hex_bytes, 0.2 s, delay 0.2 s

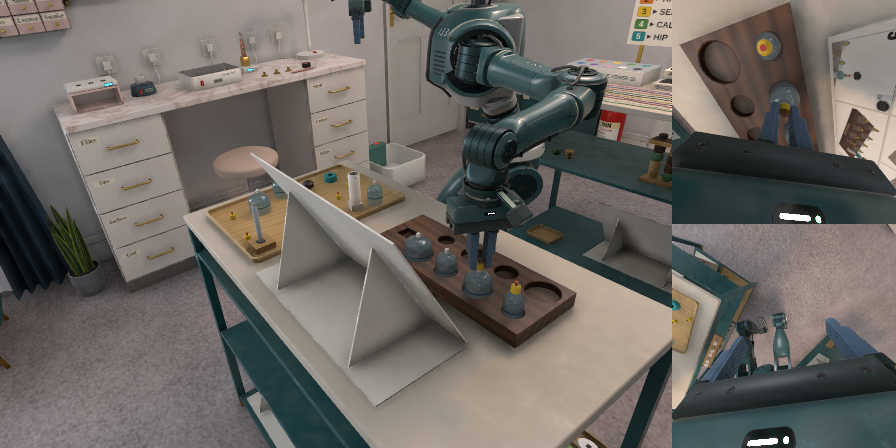R 61 221 1645, 0 100 0, 16 0 99, 110. L 208 463 637, 0 100 0, -100 0 -8, 14. Base. Camera 558, -4 50 87, 100 9 0

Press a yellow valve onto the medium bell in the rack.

80080080080080080000080080081C800800800EFB800800800
